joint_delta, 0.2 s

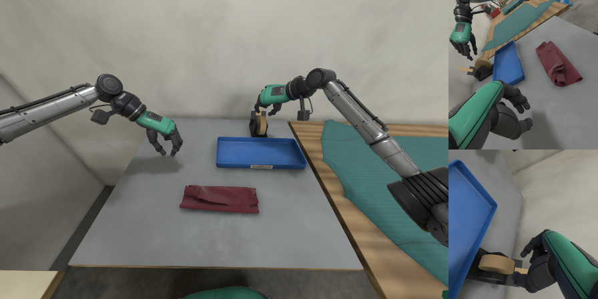R joints 66 45 -36 85 74 -63 -56, 682 -242 131, 50 -12 -86, 37 92 9, 18, tips 15 24 125, 15 70 125, 6 44 74, -10 40 66, -22 39 59. L joints 93 43 -81 81 116 -74 -55, 544 119 82, -9 0 -100, 1 100 0, 14, tips 15 -32 124, 23 -61 125, 6 -62 125, -10 -40 66, -22 -39 59. Torso joints 182. Base. Camera 177 -11 430, 71 -11 -69, -12 -99 3

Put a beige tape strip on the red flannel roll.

R512491495501449501605501t500500500i500500500m500500500r500500500l501500499 L500500500500500500500501t500500500i500499500m500499500r500500500l501500500 B500500500
